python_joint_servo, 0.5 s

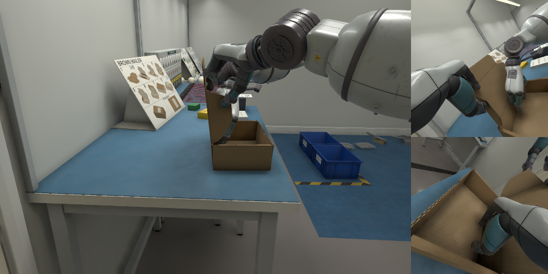R joints 94 26 -77 67 95 -53 -64, 879 -15 24, 25 0 -97, 1 100 0, 31, tips 22 23 153, 22 93 155, 9 54 93. L joints 80 43 -49 89 87 -36 -25, 885 131 210, 36 -40 -84, -56 63 -54, 26, tips 22 -26 153, 22 -91 155, 9 -54 93. Torso joints 449. Base. Camera 869 829 332, 6 -94 -32, -100 -7 0
right.servo_j([1.639, 0.447, -1.335, 1.171, 1.652, -0.922, -1.114])
right.gripper.move(0.031)
right.move_thumb(0.022, 0.023, 0.153)
right.move_index(0.022, 0.093, 0.155)
right.move_middle(0.009, 0.054, 0.093)
left.servo_j([1.394, 0.755, -0.853, 1.557, 1.523, -0.631, -0.429])
left.gripper.move(0.026)
left.move_thumb(0.022, -0.026, 0.153)
left.move_index(0.022, -0.091, 0.155)
left.move_middle(0.009, -0.054, 0.093)
torso.move(0.449)
base.move(0.000, 0.000, 0.000)

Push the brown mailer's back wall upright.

right.servo_j([1.645, 0.456, -1.332, 1.190, 1.649, -0.935, -1.093])
right.move_thumb(0.028, 0.023, 0.154)
right.move_index(0.022, 0.094, 0.155)
left.servo_j([1.443, 0.778, -0.786, 1.492, 1.747, -0.854, -0.756])
left.gripper.move(0.020)
left.move_thumb(0.022, -0.031, 0.152)
left.move_index(0.023, -0.086, 0.154)
left.move_middle(0.009, -0.054, 0.092)
